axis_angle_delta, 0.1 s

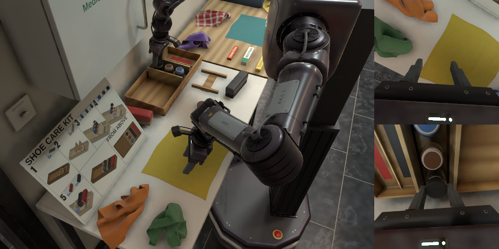R 560 -332 845, 17 -5 -98, 31 95 0, 43. L 353 264 894, 34 4 -94, 10 -99 0, 59. Base. Camera 280 893 1781, 8 -67 -74, -99 -12 0

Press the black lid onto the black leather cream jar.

right position: 0.0 0.0 -0.3; gripper: 3.3
left position: 0.0 0.0 0.0
base: 0.0 0.0 0.0
